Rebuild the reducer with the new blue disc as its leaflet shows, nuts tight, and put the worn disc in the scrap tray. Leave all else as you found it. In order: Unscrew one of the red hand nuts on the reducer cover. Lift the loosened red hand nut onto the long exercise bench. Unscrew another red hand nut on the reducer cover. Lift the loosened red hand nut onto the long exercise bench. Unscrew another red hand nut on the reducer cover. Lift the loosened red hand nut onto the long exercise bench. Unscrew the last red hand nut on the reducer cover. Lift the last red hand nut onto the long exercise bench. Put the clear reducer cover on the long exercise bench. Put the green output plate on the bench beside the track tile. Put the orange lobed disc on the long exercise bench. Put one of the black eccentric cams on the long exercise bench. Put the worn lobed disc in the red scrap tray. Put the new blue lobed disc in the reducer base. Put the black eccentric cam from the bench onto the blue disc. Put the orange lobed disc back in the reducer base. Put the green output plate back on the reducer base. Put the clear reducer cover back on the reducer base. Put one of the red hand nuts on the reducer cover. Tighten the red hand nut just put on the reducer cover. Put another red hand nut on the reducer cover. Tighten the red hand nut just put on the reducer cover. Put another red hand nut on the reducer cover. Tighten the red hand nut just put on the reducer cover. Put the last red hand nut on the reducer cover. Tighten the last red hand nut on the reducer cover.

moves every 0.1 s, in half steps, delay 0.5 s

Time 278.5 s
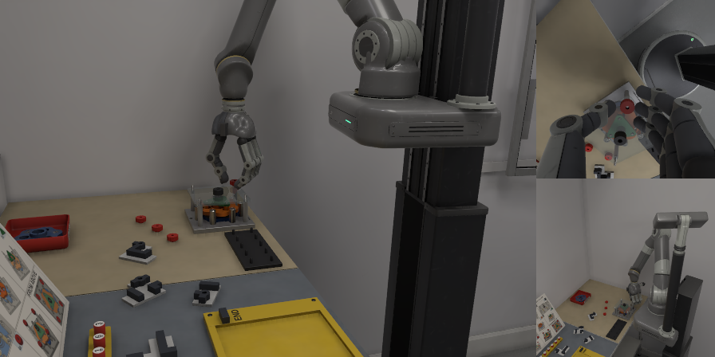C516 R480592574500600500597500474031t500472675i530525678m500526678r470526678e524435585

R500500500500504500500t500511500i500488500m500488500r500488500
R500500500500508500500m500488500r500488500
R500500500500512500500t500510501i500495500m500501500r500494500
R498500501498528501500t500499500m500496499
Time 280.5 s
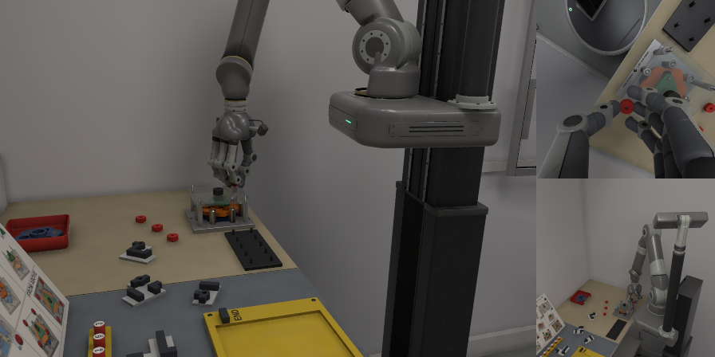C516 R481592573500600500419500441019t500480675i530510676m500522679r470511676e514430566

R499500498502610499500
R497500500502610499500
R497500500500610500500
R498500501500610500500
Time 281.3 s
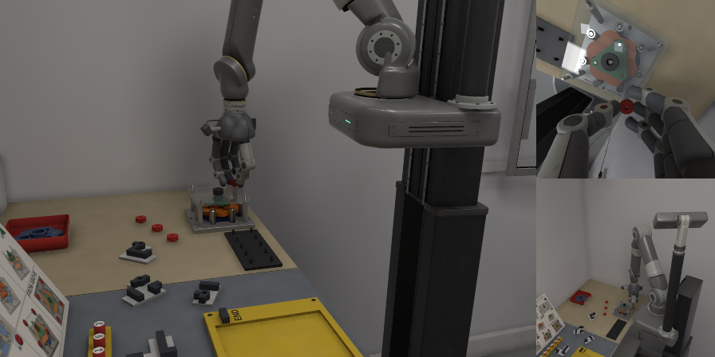C516 R481592573500600500453500588019t500480676i530510676m500522679r470511676e508430551

R498500501500610500500e482512460
R498500501500610500500
R500500500500610500500
R500500500502610499500
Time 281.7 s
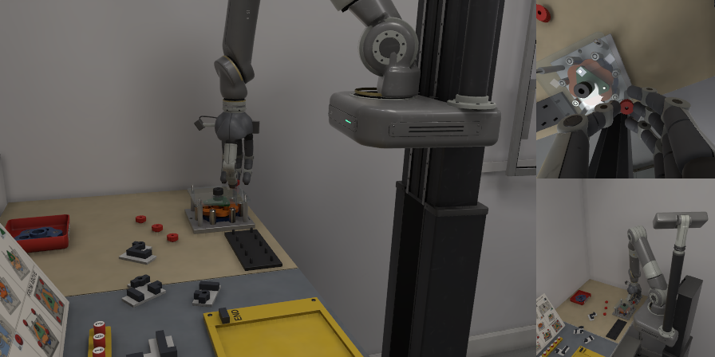C516 R481592573500600500536500593019t500480676i530510676m500522679r470511676e504432543

R500500500499610498500
R500500500500610500500e482524455
R501500502500610500500
R501500502500610500500t500510496i500499500m500487496r500499500
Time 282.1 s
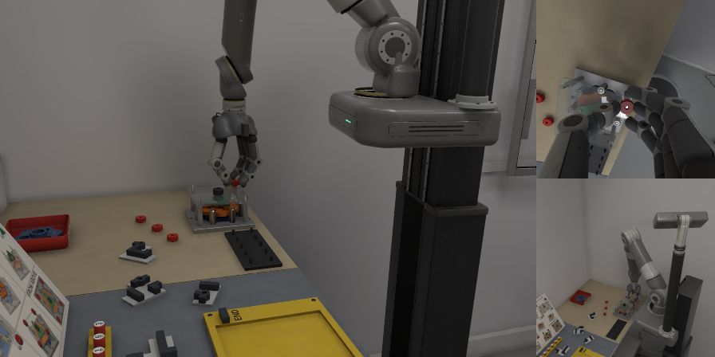C516 R480592573499600500594501535019t500480676i530510676m500522680r470511676e500435533

R500502500500606500500
R500500500500582500500
R500500500500554500500
R500500500500528500500
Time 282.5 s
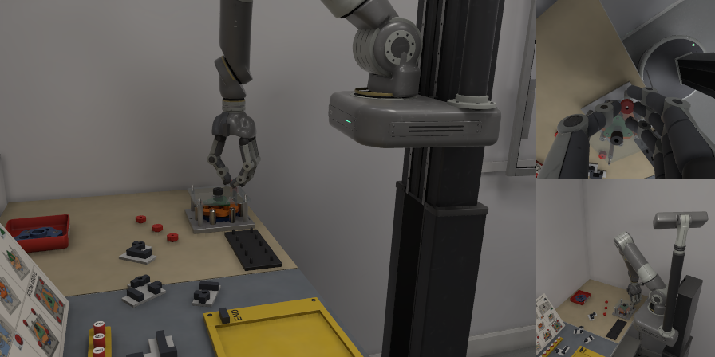C516 R480592574500600500588500452019t500480675i530510676m500522680r470511676e495440522

hold
hold
R499500498500496500500t500507497m500490497
R499500498502492499500t500502499m500497499
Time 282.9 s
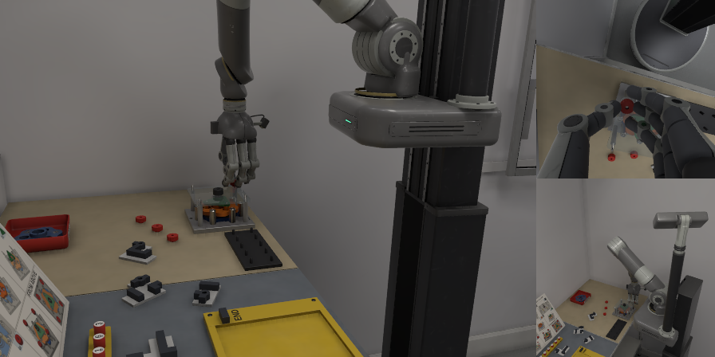C516 R481592574500600499546500411019t500480675i530510676m500522680r470510676e493445515

R499500498500484500500t500499500i500501500m500501500r500501500
R499500498500470500500t500498500i500503500m500502500r500503500
R499500498500436500500t500497500i500504500m500503500r500504500
R499500498500402500500t500496500i500505500m500504500r500505500
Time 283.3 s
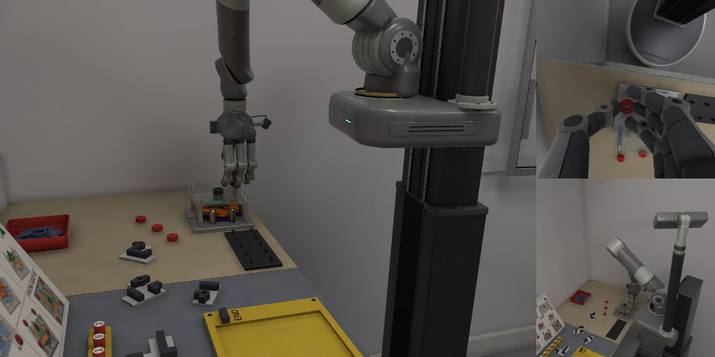C516 R481592574500600499539500408019t500480675i530510676m500522680r470510676e492446513

R500500500500388500500t500492500i500512501m500506499r500512501e520466557
R500500500500386500500i500512502r500511502
R500500500500386500500t500497500m500502499r500509502
R500500497498386501500i500505501m500498499r500505501
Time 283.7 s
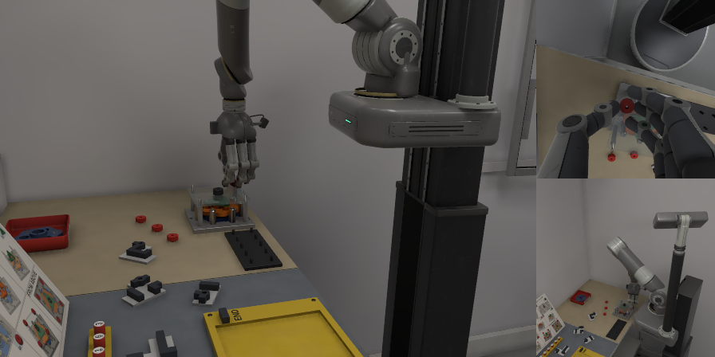C516 R480592574500600500556500417023t500478676i530511676m500524680r470511676e493445514

R500498497498386501500m500497499
R502498499500386500500m500497500
R502500499500386500500i500501500
R502500499500386500500m500499500
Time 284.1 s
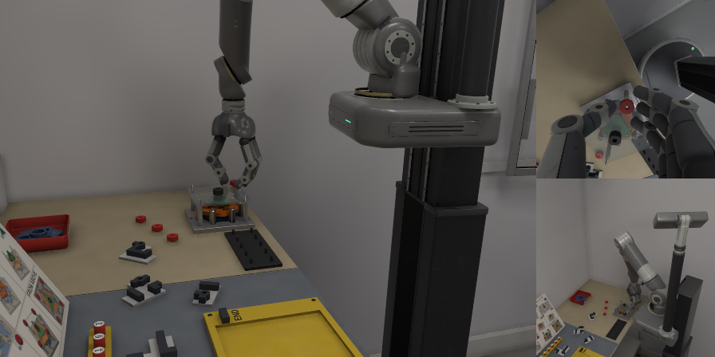C516 R480592573500600500599499487035t500471676i530522677m500530679r470522677e497439525

R503498500498386501500
R503500500498386501500
R503500500500386500500
R502500499500388500500
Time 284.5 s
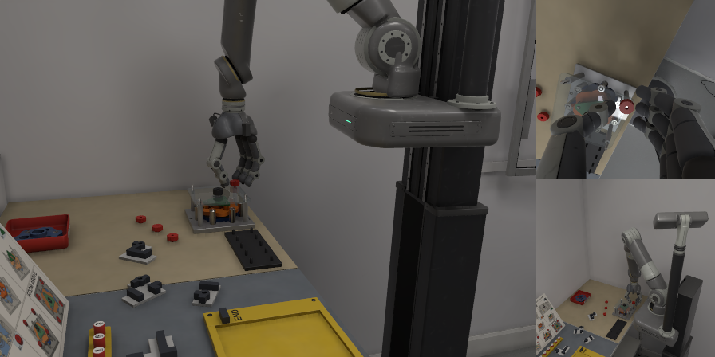C516 R480592573500600500573500569032t500471676i530525678m500527678r470525678e501434536

R500500500500388500500
R501500502500386500500
R501500502499386498500
R501498502499388498500
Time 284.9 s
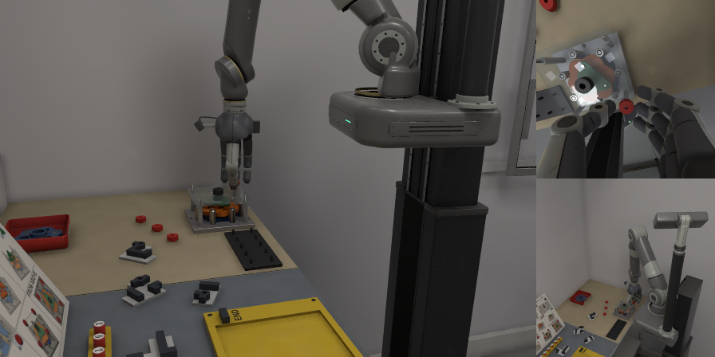C516 R481592573500600500493500600031t500472676i530526678m500526678r470526678e505431546

R500498503500388500500
R501500504500388500500
R501500502500386500500
R498500501500386500500
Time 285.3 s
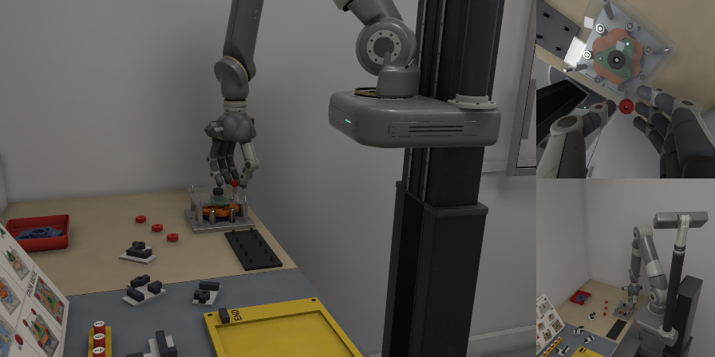C516 R481592573500600500419500558031t500472676i530526678m500526678r470526678e509430554

R498500501500388500500
R498500501500388500500
R498500501500386500500
R498500501499386498500
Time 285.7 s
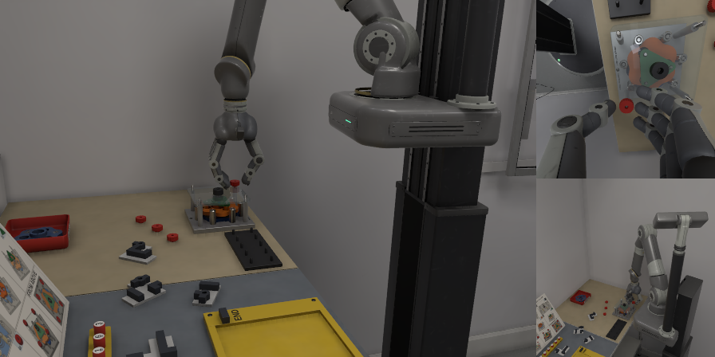C516 R481592573500600500407500464031t500472676i530526678m500526678r470526678e513430563

R498500501499388498500
R500502500500388500500
R499500498498386501500
R499500498500392500500
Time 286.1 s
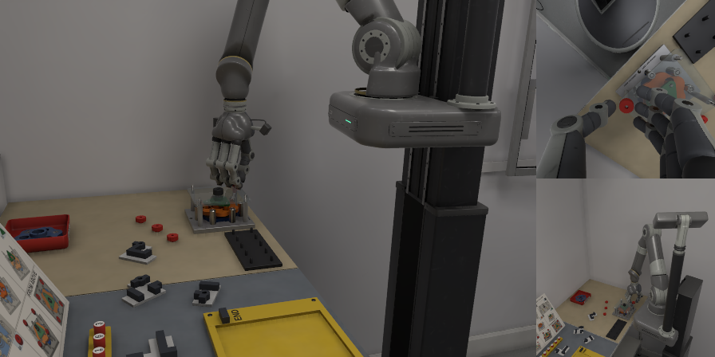C516 R481592574500600500458500409031t500472676i530526678m500526678r470526678e516430568

R500500500500416500500
R499500498500444500500
R499500498500474500500
hold
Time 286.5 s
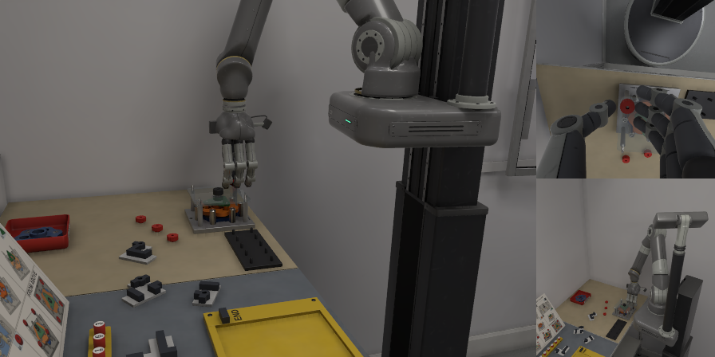C516 R481592574500600500543500410031t500472676i530526678m500526678r470526678e519432577

R500500500500500500500
hold
Rt500504500i500496500m500496500r500497500
R500500500500502500500t500512500i500488500m500488500r500489500
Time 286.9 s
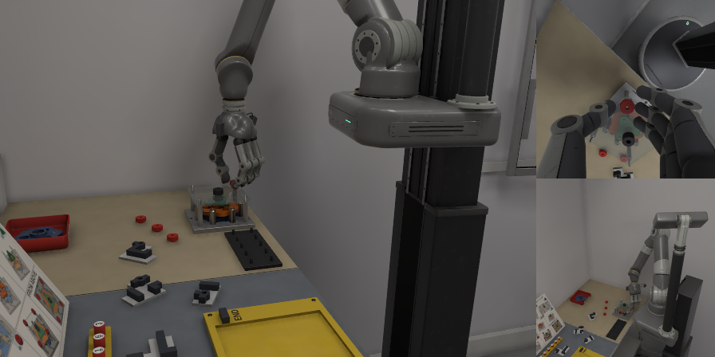C516 R480592574500600500585500447031t500472676i530526678m500526678r470526678e522434583

R500500500500504500500t500512500m500488500r500489500
R500500500500508500500t500500499i500501500m500500499r500501500
R498500501500512500500t500501498i500503499m500498498r500503499
R498502501500528500500t500507495i500501498m500495496r500501498
R500500500500550500500t500512495i500496498m500492497r500497498
R500500500500578500500t500510496
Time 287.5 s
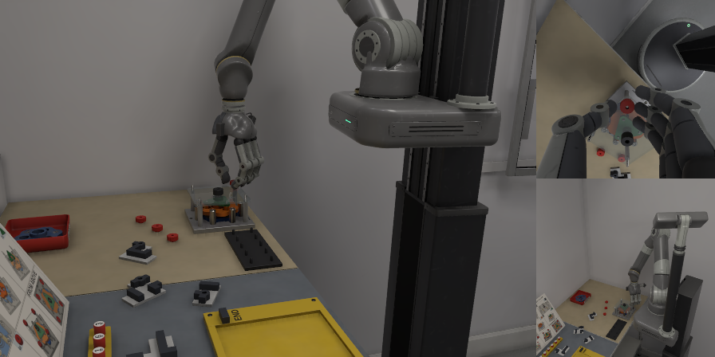C516 R480592573500600500585500447022t500477676i530520678m500523679r470520678e522434583

R503500500500600500500t500511496i500496499m500490497r500496499
R502498499501610502500
R502498499500612500500r500497500
R502498499500612500500i500498500m500489497
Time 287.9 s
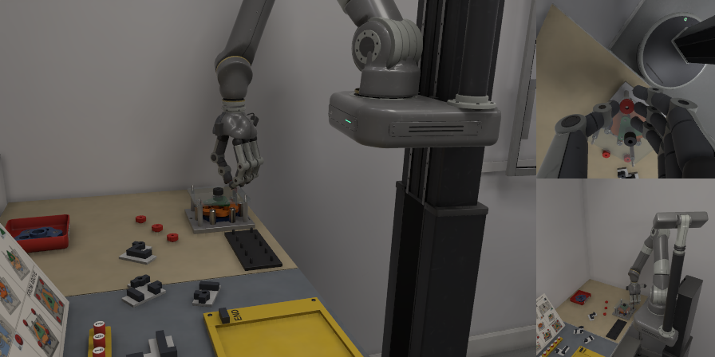C516 R480592574501600500578499437022t500479675i530520677m500524678r470520677e522434582

R502500499500612500500
R500500497500612500500m500488497r500499500
R500498497500612500500t500510497i500499500r500499500
R499498498500612500500
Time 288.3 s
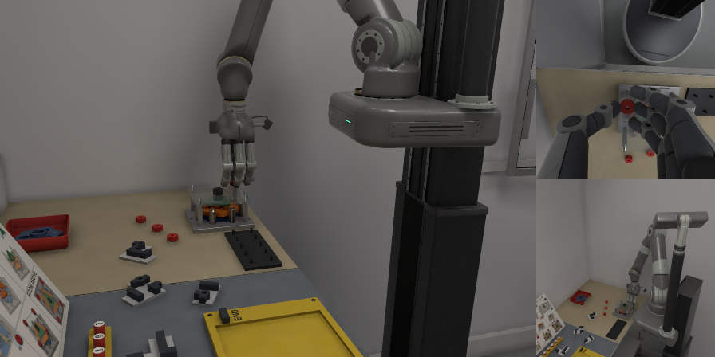C516 R481592574500600500518500402020t500481674i530515676m500524678r470516676e519432576

R497500497500612500500t500511497m500488497r500499500
R497500497500610500500i500499500m500487497r500499500
R499500498500610500500t500512496
R497500500500612500500i500498500r500498500
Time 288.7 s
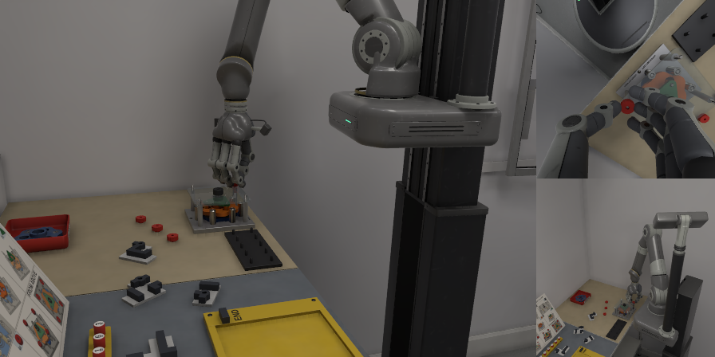C516 R481593574500600500437500422020t500481674i530514676m500524678r470514676e515431568

R496500498500612500500m500486496
R497500500500612500500t500513496
R496500501500612500500
R496500501500612500500t500513495i500499500m500485496r500499500
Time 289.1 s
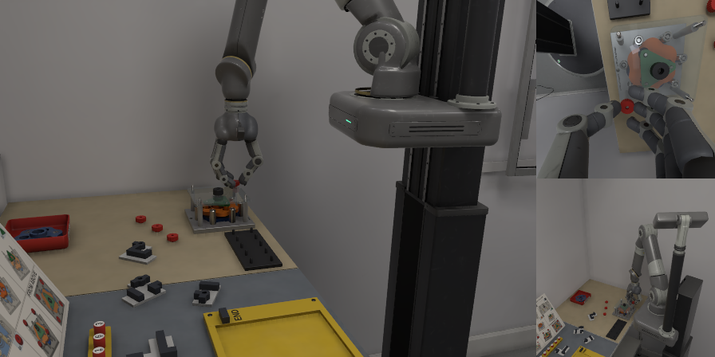C516 R482592573500600500400500508019t500481675i530513676m500523679r470513676e511430559

R497502503500612500500
R497502503500612500500
R497502503500610500500
R498502504500610500500
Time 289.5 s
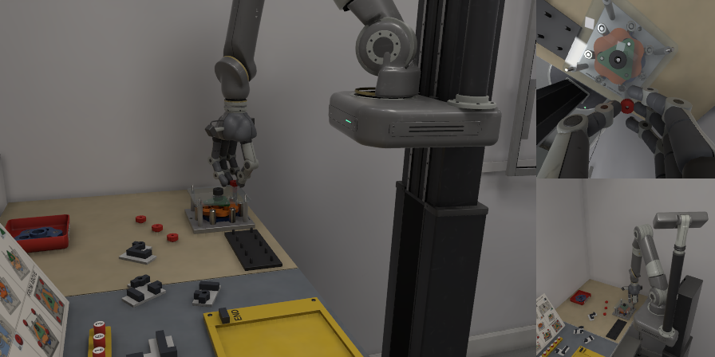C516 R481592573500600500441500581019t500481675i530511676m500523679r470512676e508430552

R500502503500612500500
R500502503500612497500
R500502503500612497500
R503502503500612500500e480518456
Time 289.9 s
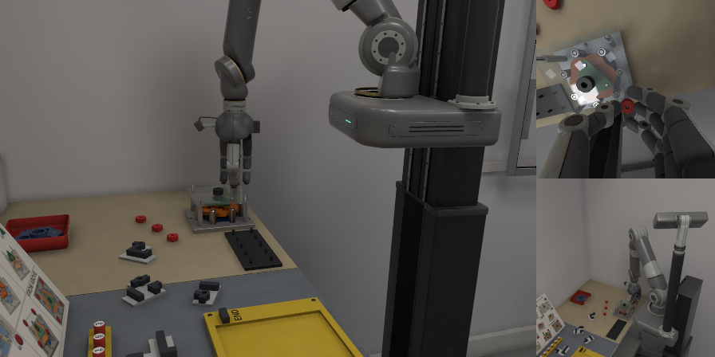C516 R481592572500600500523500597019t500481675i530510676m500523679r470511676e504432544

R503502500500612500500
R503502500500612500500t500511496i500499500m500482494r500499500
R503504500499614498500
R503504500499614498500e478532450
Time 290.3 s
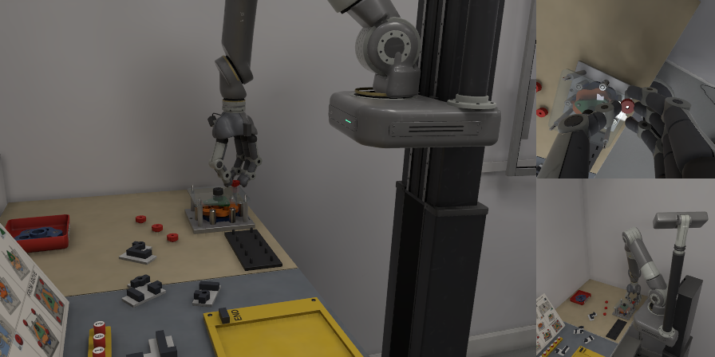C516 R480592573500600500588500547020t500481675i530510676m500524680r470511676e499435532

R504504499500608497500
R504504499500584497500
R506504500499556498500
R506506500500530500500
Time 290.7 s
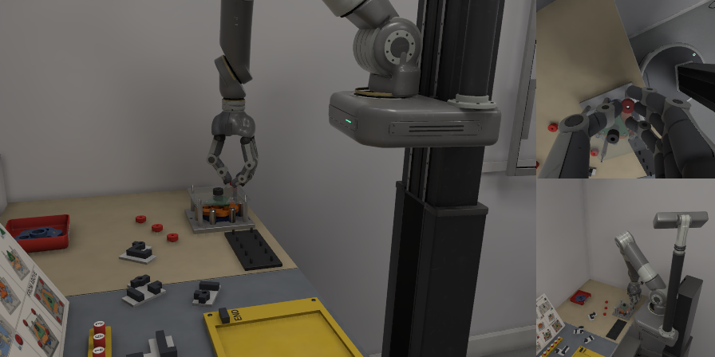C516 R480592574499600500596501474018t500483674i530510676m500524680r470511676e497438525

hold
hold
R504504499t500507498m500486496
Rt500502499m500495499
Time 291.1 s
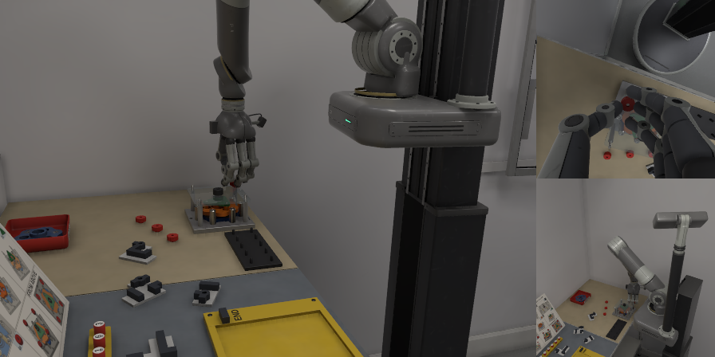C516 R480592574500600500551500414017t500483674i530509676m500523680r470510676e493445514

R504502499t500499500i500501500m500501500r500501500
R504500499t500498500i500502500m500502500r500502500
R504490499t500497500i500504500m500503499r500504500
R502476499499496498500t500496500i500505500m500504499r500505500
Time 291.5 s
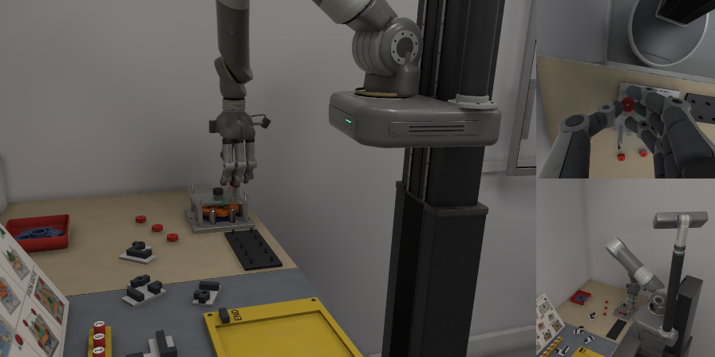C516 R480592574499600501539501408016t500484674i530509676m500524680r470510676e493446512

R493462492499478498500t500490501i500514502m500506499r500513502
R483456486500454500500i500513502m500502499r500513502
R471470475500422500500t500492501i500511502m500500499r500511502
R463486466500398500500m500498499e527468522
R459496464499388498500e521474527
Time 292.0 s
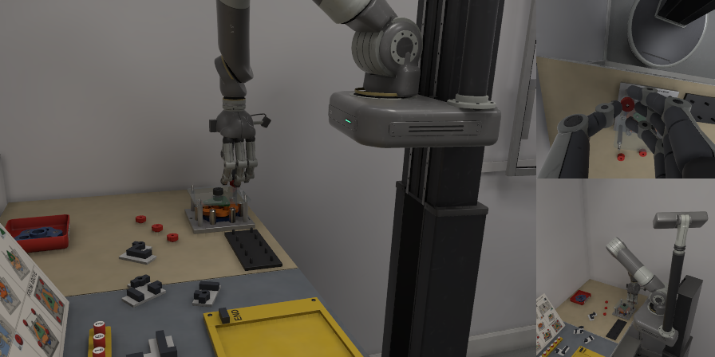C516 R481590574500600500540500408022t500481674i530512676m500526680r470512676e494444512

R456498464500386500500i500502500e515482527
R457500463500388500500m500499500r500501500e511486525
R457500463500388500500e507488526
R459500464498386501500e503492524
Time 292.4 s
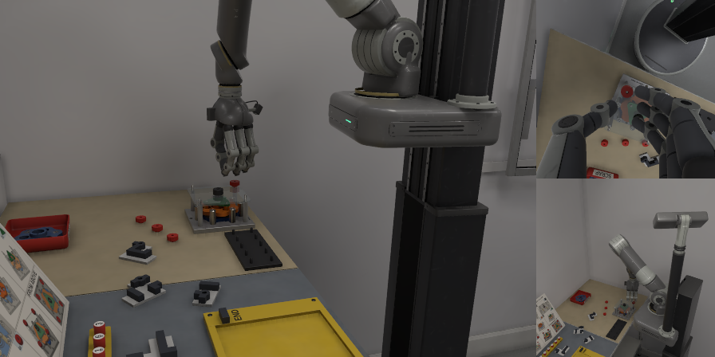C516 R477583570500600500569500427033t500473675i530524677m500529679r470524677e500438512

R459500464498386501500e503494524
R459500464500388500500e501496526
R457498463500388500500e498498525
R457498463498386501500e494500524
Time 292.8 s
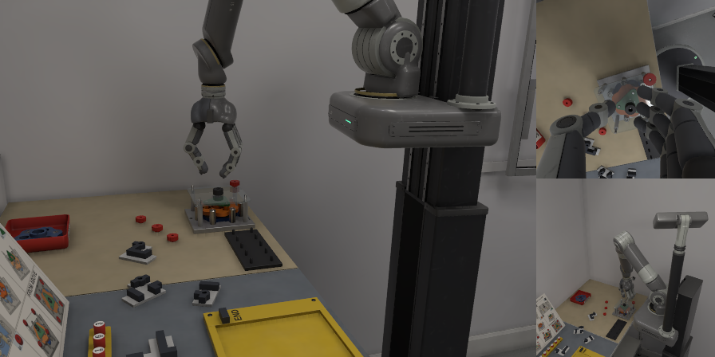C516 R466582561500600500599500517034t500471676i530527678m500528678r470527678e504433519

R459500464498386501500e493502525
R459502464500386500500
R457504463500388500500
R457512463497388500500
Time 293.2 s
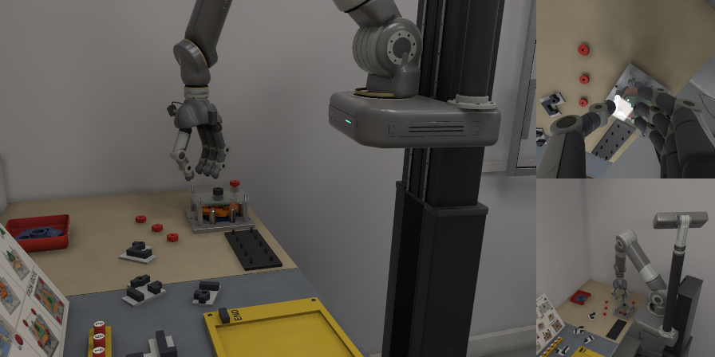C516 R458582554500600500559499581033t500471676i530528678m500528678r470527678e504432522

R459524464497388500500
R463546469498398501500
R469566474500414500500
R480572483500448500500
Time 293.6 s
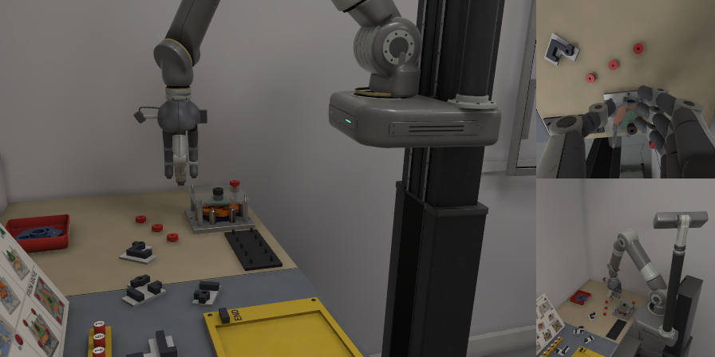C516 R448582545500600501465499594033t500471676i530528678m500528678r470527678e502433528

R493564492500480503500
R500538500500496503500
hold
hold
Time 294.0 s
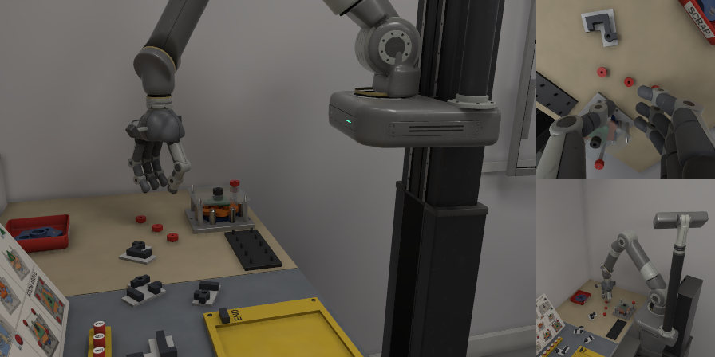C516 R440588539500600500411500546033t500471676i530528678m500528678r470527678e496438532

hold
R500526500t500499500r500501500
R499548498
R499546498
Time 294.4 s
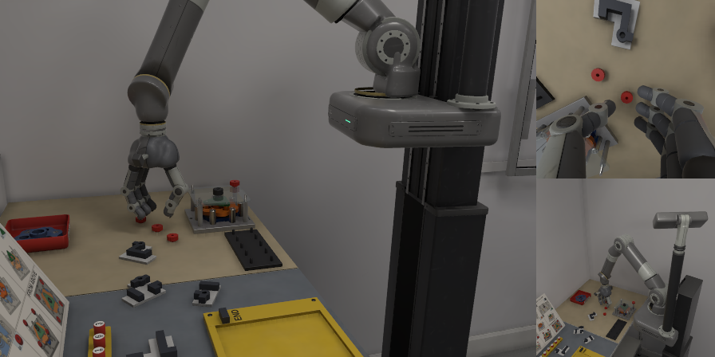C516 R437601536501600500403500523033t500471676i530528678m500528678r470527678e488448534

R499526498
R500510500
hold
hold
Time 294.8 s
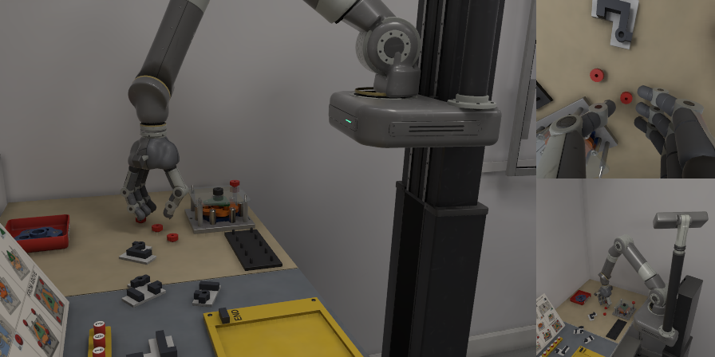C516 R437605536500600500403500523034t500471676i530528678m500528678r470528678e485451534

hold
R503500500t500504500i500496500m500496500r500496500
Rt500511500i500489500m500488500r500488500
R500500500t500511500i500489500m500488500
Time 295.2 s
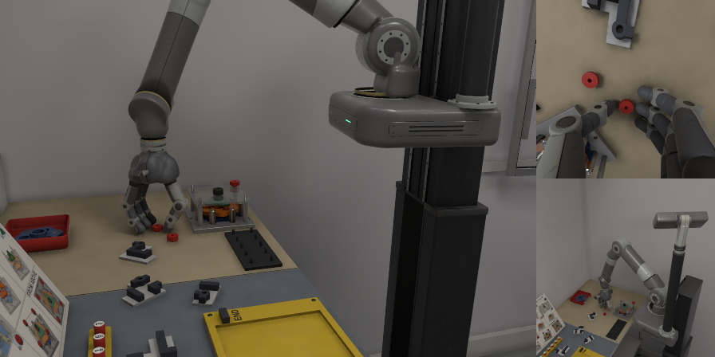C516 R437610536500600500403500523034t500470676i530528678m500528678r470528678e484454534

Rt500501500i500499500m500499500r500499500
Rt500502499i500501500m500499499r500501500
Rt500505497i500500499m500497498r500501499
R500500500t500509497i500497499m500495498r500497499
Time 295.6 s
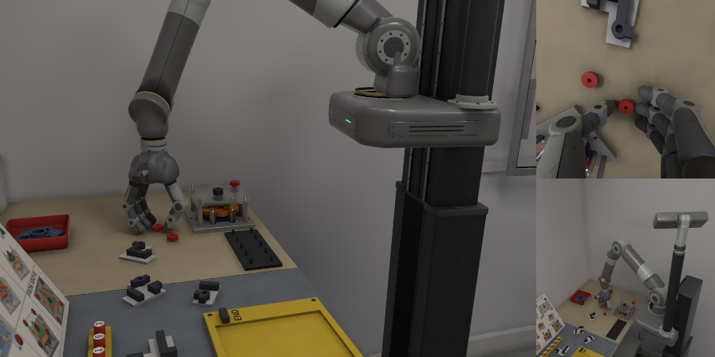C516 R437610536500600500403500523031t500472676i530526678m500526678r470527678e484454534

R500490500t500507497
R500476500500496500500t500507498i500497499m500493498r500497499
R500460500500478500500m500491497r500497499
R500448500500456500500
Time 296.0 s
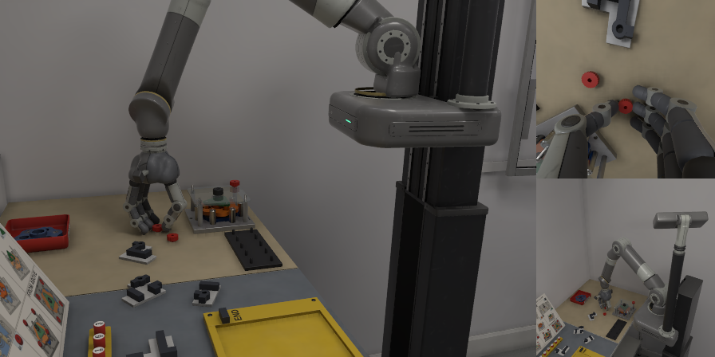C516 R437610536500600500403500523022t500476676i530521678m500522678r470521678e484454534

R501444502500426500500i500499500
R501444502499400498500
R501448502499390498500i500499500
R501450502500388500500m500490497
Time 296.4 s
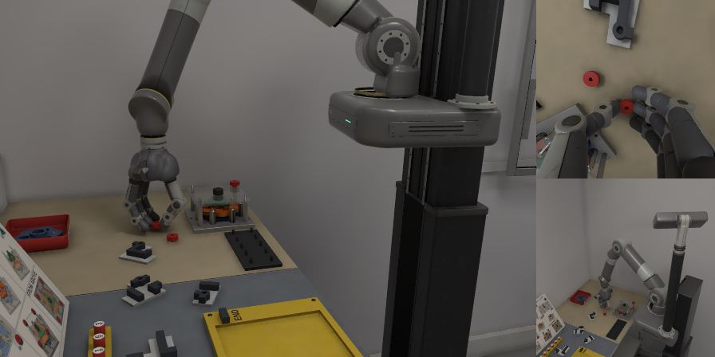C516 R437608536500600500402500522020t500480674i530518677m500523678r470518677e485452534

R506454500500388500500
R514460501502388499500
R521468503502388499500
R528474502500390500500
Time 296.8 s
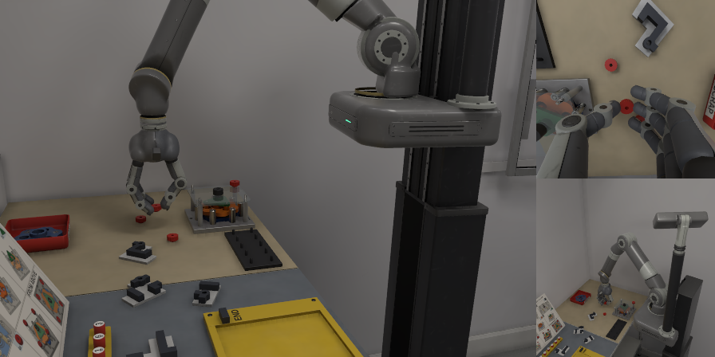C516 R437596536500600500405500469020t500480675i530516677m500523678r470516676e491444541

R534480502499390498500
R541488504499388498500
R546494505500388500500
R551498504500388500500
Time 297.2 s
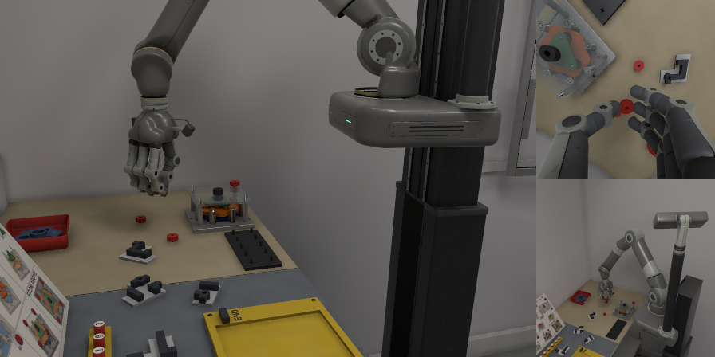C516 R439586536500600500462500407020t500480675i530516676m500522678r470516676e498438550

R552500502500388500500
R551502504500390500500
R544508505500396500500
R532516504502410499500
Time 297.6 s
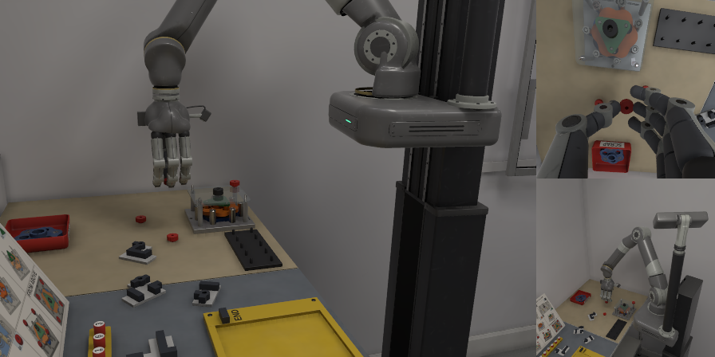C516 R447581537500600500555500416020t500480675i530516676m500522678r470516676e506434561

R517530501500446497500
R504540499499482498500
R500528500
R500510500
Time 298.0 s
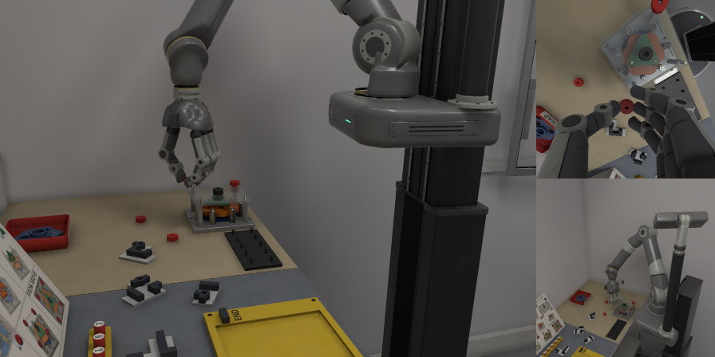C516 R459581538499600500599501486020t500480675i530516676m500522678r470516676e511433568

hold
hold
hold
R500504500
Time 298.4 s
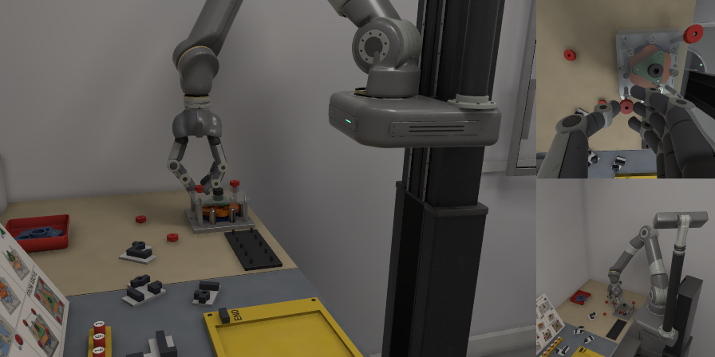C516 R462588538500600499598500521020t500480675i530516676m500522678r470516676e507437570

R503508500
R503508500
R500506500
R500506500
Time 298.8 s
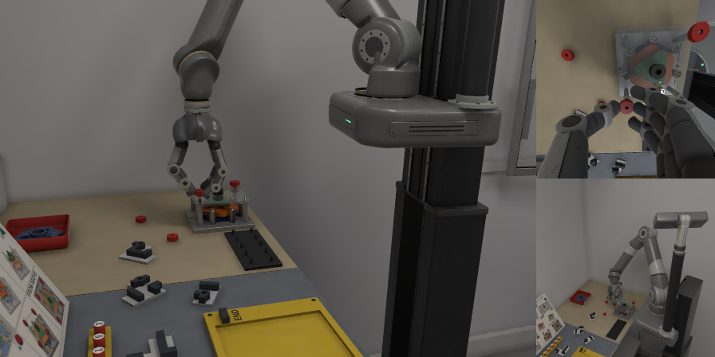C516 R462588538500600500598500520020t500480675i530516676m500522678r470516676e507437570

R500506500
R500506500
R500508500
hold
